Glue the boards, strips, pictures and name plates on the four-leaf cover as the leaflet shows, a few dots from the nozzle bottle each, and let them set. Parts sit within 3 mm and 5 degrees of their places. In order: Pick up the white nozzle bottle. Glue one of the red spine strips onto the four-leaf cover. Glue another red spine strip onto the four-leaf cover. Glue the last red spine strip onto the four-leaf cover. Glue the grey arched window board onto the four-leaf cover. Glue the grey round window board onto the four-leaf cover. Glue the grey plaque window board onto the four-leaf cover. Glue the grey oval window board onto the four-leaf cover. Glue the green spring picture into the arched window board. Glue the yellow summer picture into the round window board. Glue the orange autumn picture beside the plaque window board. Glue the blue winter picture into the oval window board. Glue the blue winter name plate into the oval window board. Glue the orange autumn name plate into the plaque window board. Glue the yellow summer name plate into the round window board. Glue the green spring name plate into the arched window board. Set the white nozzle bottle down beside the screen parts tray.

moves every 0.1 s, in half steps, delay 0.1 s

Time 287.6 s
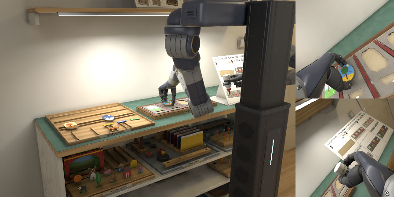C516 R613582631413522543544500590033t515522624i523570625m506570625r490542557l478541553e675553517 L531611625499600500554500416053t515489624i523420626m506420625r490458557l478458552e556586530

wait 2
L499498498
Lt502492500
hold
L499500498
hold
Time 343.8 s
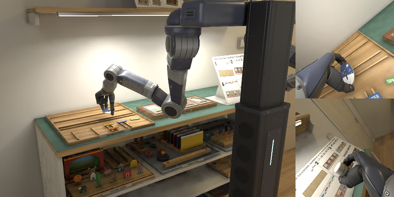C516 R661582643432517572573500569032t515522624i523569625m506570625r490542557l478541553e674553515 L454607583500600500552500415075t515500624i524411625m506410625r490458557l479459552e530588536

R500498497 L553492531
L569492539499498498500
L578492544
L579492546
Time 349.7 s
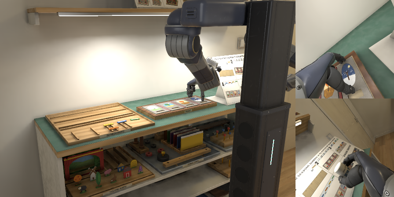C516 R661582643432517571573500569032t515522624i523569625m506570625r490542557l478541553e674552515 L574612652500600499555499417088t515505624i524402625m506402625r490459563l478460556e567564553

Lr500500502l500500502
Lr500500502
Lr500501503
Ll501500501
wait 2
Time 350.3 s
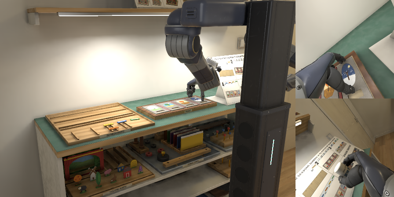C516 R661582643432517571573500569032t515522624i523569625m506570625r490542557l478541553e674552515 L574612652500600499555499417088t515505624i524402625m506402625r490460566l479460559e567564553

L499494498l500501501
L499490498
hold
L499496496
hold
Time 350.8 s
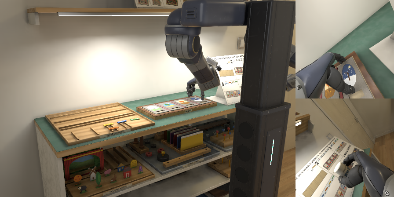C516 R661582643432517571573500569032t515522624i523569625m506570625r490542557l478541553e674552515 L574611652500600499555499417088t515505624i524402625m506402625r490460566l478461560e568564553

hold
L496498501t500494500i500504500m500504500
L495498504t500486500i500512500m500512500
L495498506i500512500m500512500
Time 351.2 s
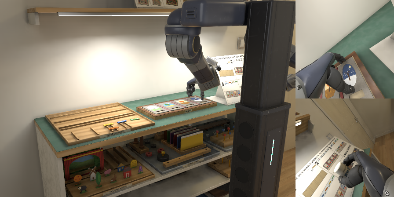C516 R661582643432517571573500569032t515522624i523569625m506570625r490542557l478541553e674552515 L573611653500600499555499417078t515499624i524406625m506406625r490460566l478461560e567563554

L494498505t500487500i500512500m500512500
Lt500488500i500512500m500512500
Lt500488500i500512500m500512500
L500500497t500490500i500512500m500512500
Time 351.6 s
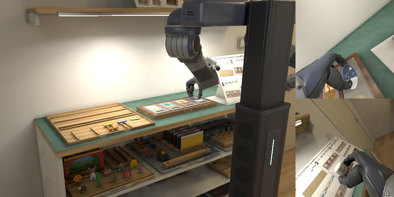C516 R661582643432517571573500569032t515522624i523569625m506570625r490542557l478541553e674552515 L573610654500600499555499417046t515483624i524422625m506422625r490460566l478461560e567563555

L500504497t500491500i500512500m500512500
L499504498t500491500i500512500m500512500
L498504497t500491500i500506500m500505500
Lt500497500i500505500m500505500
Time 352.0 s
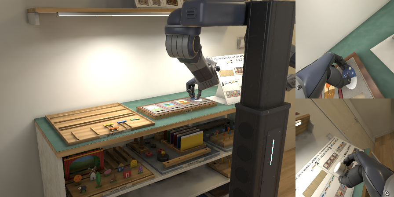C516 R661582643432517571573500569032t515522624i523569625m506570625r490542557l478541553e674552515 L573612654500600499555499417022t515473624i524436626m506436626r490460566l478461560e567563555

Lt500497500
Lm500502499
Lt500494499i499504499m500503499r500500497l501499498
Lt500499500i500501500m500501500r500500499l501500500
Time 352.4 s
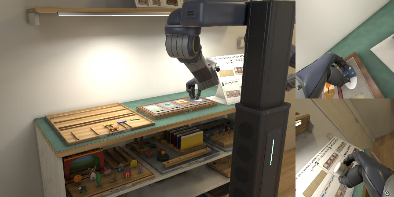C516 R661582643432517571573500569032t515522624i523569625m506570625r490542557l478541553e674552515 L573612654500600499555499417016t515469624i524438625m506438625r490460566l479461559e567563555

L499500498t500496499i500502499m500502499r500500499l500500499
Lt500501500i500498500m500499500r500500501l500500501
L500502497r500500501
L500502497
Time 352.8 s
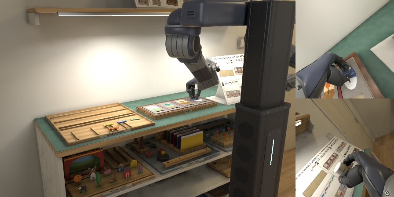C516 R661582643432517571573500569032t515522624i523569625m506570625r490542557l478541553e674552515 L573612654500600500555500417014t515468624i523439625m506438625r490460566l479461559e566563555

Lt500501501
L499504496t500499500i501500500
Lt500495499i500502500m500502500r500500497l500500498
Lm500503499
Lr500500497l501500497
Lt500504501i500498500m500498500r500500502l500500502
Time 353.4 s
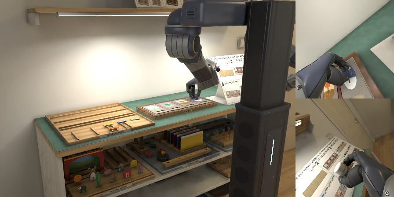C516 R661582643432517571573500569032t515522624i523569625m506570625r490542557l478541553e674552515 L573612654500600500555500417008t515464623i524440625m506440624r490460564l479461558e566563555

Lm500497501r500500502l500500502
Li500497501
L499498498500500500500t500504501r500500501
L499492498t500505501i500497501
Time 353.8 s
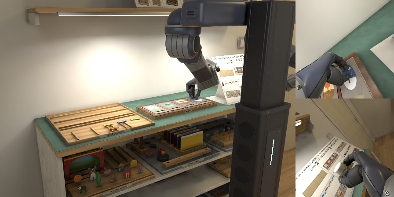C516 R661582643432517571573500569032t515522624i523569625m506570625r490542557l478541553e674552515 L573612654500600500555500417012t515466624i523439625m506438625r490460565l478461559e566563555

L496486495t500503501
L494476489t500501500i501500500
L491472484t500499500i500501500
L493480488
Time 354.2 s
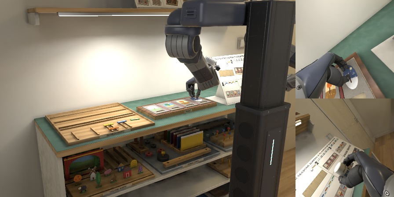C516 R661582643432517571573500569032t515522624i523569625m506570625r490542557l478541553e674552515 L572609653500600500555500416017t515470624i524437626m506438625r490460566l478461559e567564553

Li500501500
hold
hold
hold
Lt500505501i500494501m500503498
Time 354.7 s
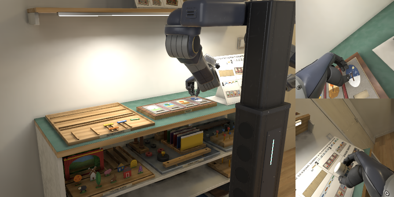C516 R661582643432517571573500569032t515522624i523569625m506570625r490542557l478541553e674552515 L571607652500600500555500417016t515468624i524438626m506438625r490460566l478461559e567564553

Lt500516503i499480503m499514486
Lt500532501i495468501m499518468
Lt500536498i494467498m500514458
Li493478496
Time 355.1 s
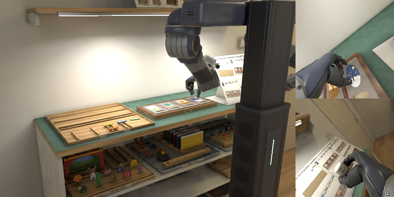C516 R661582643432517571573500569032t515522624i523569625m506570625r490542557l478541553e674552515 L571607652500600500555500417049t515496626i520408628m505456594r490460566l478461559e567564553

Lt500514497i495487496m501501484
Lt500507498m501501494
Lt500504499m500500495
Lm500499496
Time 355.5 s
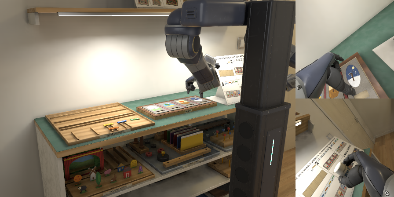C516 R661582643432517571573500569032t515522624i523569625m506570625r490542557l478541553e674552515 L571607652500600500555500417070t515511623i515395624m506457577r490460566l478461559e567564553

hold
hold
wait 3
L486496488t500495501i500504501
L471494477500502500500t500485502i500516502
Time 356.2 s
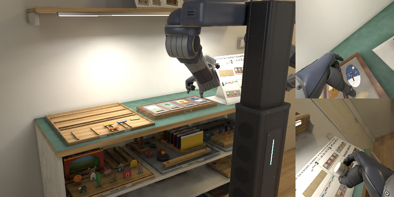C516 R661582643432517571573500569032t515522624i523569625m506570625r490542557l478541553e674552515 L570607652500600500555500417070t515511623i515395624m506456574r490460566l478461559e567565552

L454492465t500484501i500518502
L441490457t500487500i500514500
L433492453500502500500t500490500i500511500
L430492450t500487500i500511500
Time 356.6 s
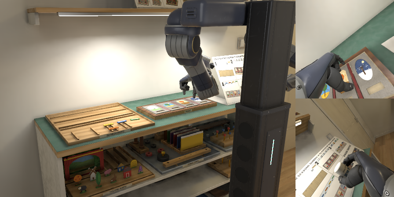C516 R661582643432517571572500569032t515522624i523569625m506570625r490542557l478541553e674552515 L558605643500600500554500416043t515494624i515415625m506456574r490460566l478461559e564574545

L430492450t500486500i500513500
R498498497 L431490451500502500500t500489500i500512500e483528468
R486498495500498500500 L430490450t500491500i500512500
R472498493500494500500 L430490450498502501500t500492500i500505500
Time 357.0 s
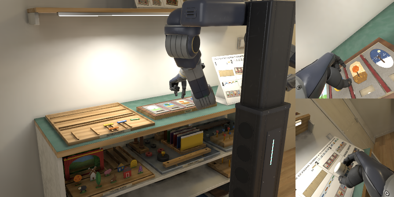C516 R660582643432517571572500569032t515522624i523569625m506570625r490542557l478541553e674552515 L545604634500600500553500415024t515481625i515428625m506456574r490460566l478461559e561580539

R454500492500492500500 L430494450t500491500i500505500
R441500491500490500500 L430498450t500498499i500505499
R436498490500488500500 L430500450500500500500t501495498i501510498m500500497r500500497l501500498
R433498490500486500500 L430500450t500499500i500501500m500501500r500499500l501500500
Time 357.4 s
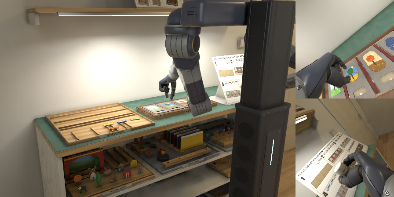C516 R648582641427517566567500574032t515522624i523569625m506570625r490542557l478541553e673553514 L528603622500600500552500415012t515473624i516437625m506456574r490460565l479461559e554587531

R432498488500486500500 L430500450t500494499i500503499m500500499r500500499l500500499e481516474
R432498488500486500500 L430500450t500501501i499496501m500500502r500500502l500500501
R432498488500488500500 L432498448t500499500i500501500m500500501r500500501
R430498490500488500500 L432498446t500497499i500505499m500500498r500500499l500500499
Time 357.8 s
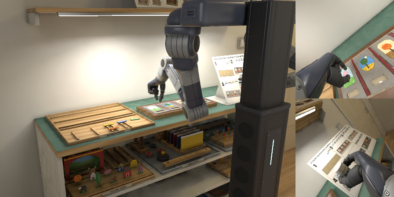C516 R632582639420517558559500581032t515522624i523569625m506570625r490542557l478541553e672555515 L512603611500600500552500415009t515471624i516436625m506457574r490460566l479461559e548590525

R432498488499486498500 L431500447t500500501i500499500m500500501r500500501l500500501
R432498488502486499500 L429500448t500501501i499497501m500500501
R431500491500486500500 L432500448r500500501
R434502494500488500500 L434500447t500501500
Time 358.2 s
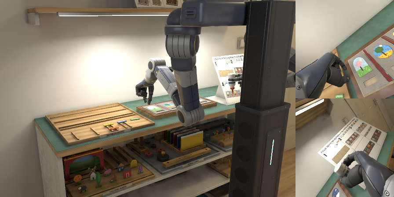C516 R619582637416517551552500586032t515522624i523569625m506570625r490542557l478541553e672558517 L499603601500600500552500415009t515471625i515436625m506457574r490460566l479461560e545592522

R432504498500488500500 L432500448e490504497
R432506503501488502500 L431500447
R432510506501488502500 L440504442
R433512507501490502500 L445508436
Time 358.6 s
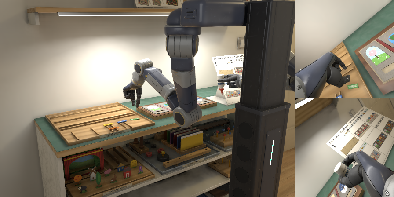C516 R602584638411516542543500590032t515522624i523569625m506570625r490542557l478541553e670567524 L483603588500600500552500415010t515471624i515435626m506457575r490460566l479461560e541593520

R435512506501490502500 L452512429
R436514505501490502500 L458514427
R442514506501492502500 L464516432
R452516506501494502500 L470518443
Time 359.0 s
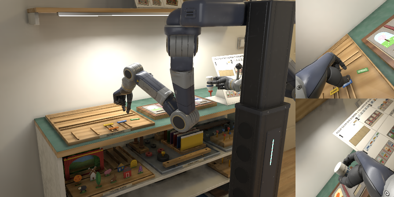C516 R587587640408514536536500593032t515522624i523569625m506570625r490542557l478541553e665576531 L473607573500600500552500415010t515471624i515435626m506457575r490460566l479461560e538595512

R470518503501496502500 L479520461
R487520500 L490522480
R499512498500498500500 L498514491
hold
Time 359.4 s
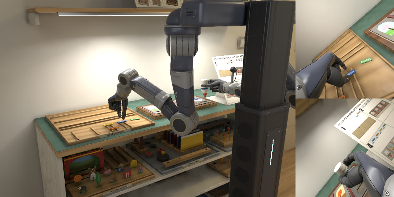C516 R583591640407514534534500594032t515522624i523569625m506570625r490542557l478541553e662578533 L470611568500600500552500415010t515471624i515435626m506457575r490460566l479461560e537595506

hold
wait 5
L502500499
hold
hold
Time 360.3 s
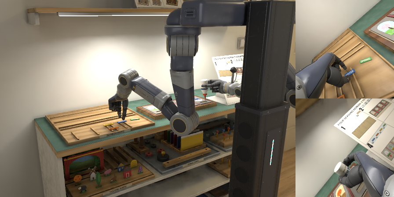C516 R583591640407514533534500594032t515522624i523569625m506570625r490542557l478541553e663578533 L470611568500600500552500415010t515471624i515435626m506457575r490460566l479461560e537595506

hold
L500502497
L502504496
R500502500 L503506498
R501504502 L503510498
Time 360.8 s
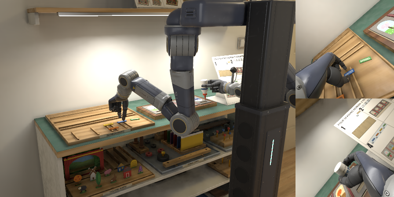C516 R583591640407514533534500594032t515522624i523569625m506570625r490542557l478541553e663578533 L470612568500600500552500415010t515471624i515435626m506457575r490460566l479461560e537595504

R501506502 L503512498
R503508500 L500512497
R502510499 L500510497
R500510500 L502510499
